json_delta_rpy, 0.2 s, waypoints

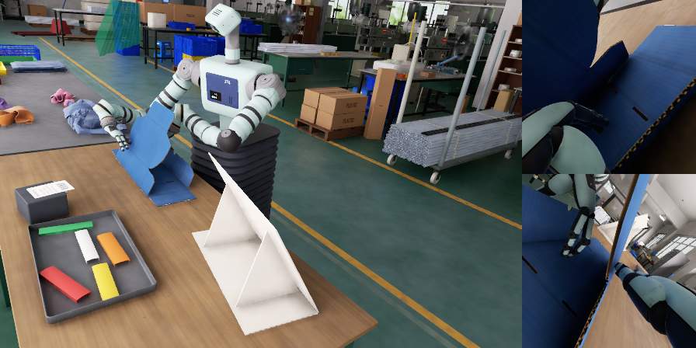R 494 -209 844, 9 26 -96, 29 92 28, 25, tips 44 88 62, 22 121 81, 4 129 85. L 376 -86 838, -7 2 -100, -93 37 7, 81, tips 14 7 102, 18 -89 104, 4 -90 106. Base. Camera 1376 1109 1462, -76 -51 -40, -59 80 10

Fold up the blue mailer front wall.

{"right": {"position": {"x": 0.2, "y": 0.3, "z": -0.4}, "rotation": {"roll": -0.1, "pitch": -0.1, "yaw": 0.0}, "grip": 0.30, "thumb": {"thumb_x": -2.7, "thumb_y": 0.4, "thumb_z": -0.2}, "index": {"index_x": 0.1, "index_y": 0.0, "index_z": 0.0}, "middle": {"middle_x": 0.2, "middle_y": -0.4, "middle_z": 0.4}}, "left": {"position": {"x": 0.2, "y": 0.0, "z": -0.2}, "grip": 0.99, "thumb": {"thumb_x": 0.0, "thumb_y": -1.3, "thumb_z": 0.3}, "index": {"index_x": -0.1, "index_y": -0.2, "index_z": 0.0}, "middle": {"middle_x": 0.1, "middle_y": 0.4, "middle_z": 0.0}}, "base": {"forward": 0.1, "left": -0.1, "turn_left": 0.0}}
